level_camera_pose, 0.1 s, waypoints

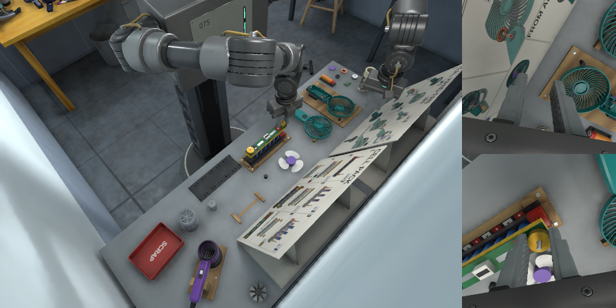R 133 830 638, 0 100 0, 91 0 41, 23. L 444 782 662, 0 100 0, -86 0 51, 28. Base. Camera 924, -5 85 52, 100 6 0
R533708409500600500591500541023 L611696415500600500414500551028 B500500500

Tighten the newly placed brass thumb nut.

R534708409500600500598500478000 L611696415500600499414500552028 B501500500
